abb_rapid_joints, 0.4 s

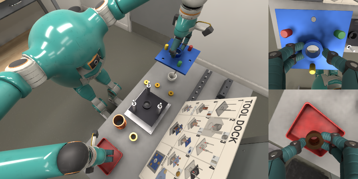R joints 131 86 -102 109 105 -78 7, 497 -292 61, 1 0 -100, 78 63 1, 27, tips 0 -22 144, 12 23 146, -12 22 146. L joints 140 69 -79 86 -66 107 -38, 521 201 258, 0 0 -100, 0 -100 0, 34, tips 0 26 144, 12 -25 146, -12 -25 146. Torso joints 363. Base. Camera 626 -185 634, -32 34 -88, 79 61 -6
T_ROB_R: MoveAbsJ [131.3,86.2,-101.8,108.6,105.3,-78.0,7.0], vmax, fine, tool0;
T_ROB_R: g_MoveTo 27.1;
T_ROB_R: Set_thumb [0.0,-21.7,143.6];
T_ROB_R: Set_index [11.5,23.3,145.7];
T_ROB_R: Set_middle [-11.5,21.7,145.5];
T_ROB_L: MoveAbsJ [139.9,68.8,-79.4,86.3,-65.7,107.1,-38.3], vmax, fine, tool0;
T_ROB_L: g_MoveTo 33.8;
T_ROB_L: Set_thumb [0.0,25.9,144.4];
T_ROB_L: Set_index [11.5,-25.5,146.4];
T_ROB_L: Set_middle [-11.5,-24.7,145.9];
Set_torso [363.2];
Set_base [0.0,0.0,0.0];

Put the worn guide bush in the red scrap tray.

T_ROB_R: MoveAbsJ [128.1,85.4,-102.3,109.3,103.0,-74.7,7.9], vmax, fine, tool0;
T_ROB_R: g_MoveTo 12.3;
T_ROB_R: Set_thumb [0.0,9.3,127.6];
T_ROB_R: Set_index [11.5,-4.4,134.7];
T_ROB_R: Set_middle [-11.5,-4.0,135.2];
T_ROB_L: MoveAbsJ [140.1,68.8,-79.3,86.3,-65.7,107.2,-38.2], vmax, fine, tool0;
T_ROB_L: g_MoveTo 18.8;
T_ROB_L: Set_thumb [0.0,-11.2,126.4];
T_ROB_L: Set_index [11.5,8.4,131.0];
T_ROB_L: Set_middle [-11.5,6.6,132.6];
Set_base [0.2,0.0,0.0];
